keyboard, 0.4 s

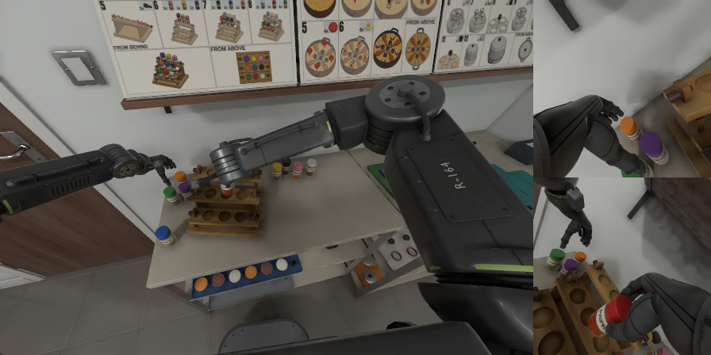R -124 399 373, -5 99 14, -34 -15 93, 36, tips 13 14 104, 17 63 106, 3 63 105, -10 56 102, -23 57 92. L -352 470 457, 19 98 9, 15 6 -99, 73, tips 13 4 105, 17 -82 106, 3 -82 105, -10 -82 102, -23 -82 89. Base. Camera 620, 0 73 69, 100 0 0

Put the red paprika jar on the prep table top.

R> d46 r28 w75 q11 x15 L> d20 r26 w9 k1 e6 l7 x1
